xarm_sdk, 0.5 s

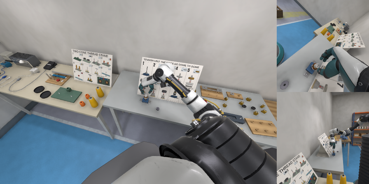R 433 -348 115, 0 0 -100, 62 79 0, 31, tips 15 24 125, 24 69 126, 6 70 126, -10 40 66, -21 39 60. Base. Head -32 50. Camera 57 -46 688, 54 -34 -77, -53 -85 0
arm.set_servo_cartesian([433.1, -348.0, 114.7, 180.0, 0.0, 141.9])
arm.set_gripper_position(271)
arm.move_thumb(15.2, 24.1, 124.7)
arm.move_index(23.6, 69.3, 125.8)
arm.move_middle(6.5, 70.1, 125.7)
arm.move_ring(-9.7, 40.1, 66.0)
arm.move_little(-21.0, 39.3, 59.5)
base.move(0.0, 0.0, 0.0)
head.move(-32.1, 50.0)

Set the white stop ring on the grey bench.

arm.set_servo_cartesian([433.1, -347.7, 107.3, 179.9, 0.0, 141.9])
arm.set_gripper_position(279)
arm.move_thumb(15.2, 23.3, 124.7)
arm.move_index(23.3, 70.2, 125.7)
arm.move_middle(6.5, 70.5, 125.6)
arm.move_ring(-9.7, 40.2, 65.3)
arm.move_little(-20.9, 39.3, 58.9)
